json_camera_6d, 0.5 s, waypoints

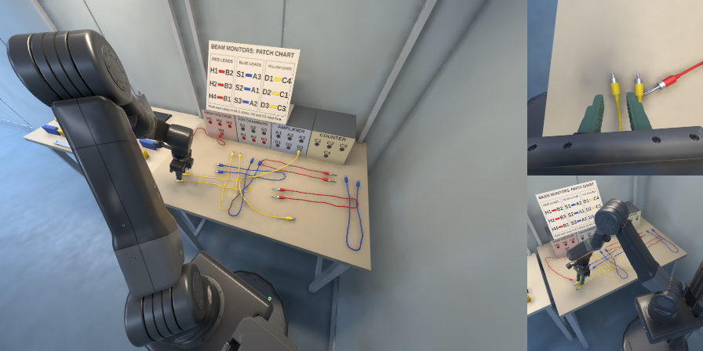R -366 -6 816, -34 58 74, 10 -76 64, 31. Base. Head -57 50. Camera 1531, 0 -64 -77
{"arm": {"position": [-0.366, -0.006, 0.816], "rotation": [-0.934, -0.293, -0.203, 0.100, -0.761, 0.641], "gripper": 0.031}, "base": [0.000, 0.000, 0.000], "head": [-1.002, 0.873]}

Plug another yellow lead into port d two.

{"arm": {"position": [-0.379, 0.020, 0.847], "rotation": [-0.916, -0.264, -0.301, 0.010, -0.766, 0.643], "gripper": 0.026}, "base": [0.000, 0.000, -0.001], "head": [-1.002, 0.872]}
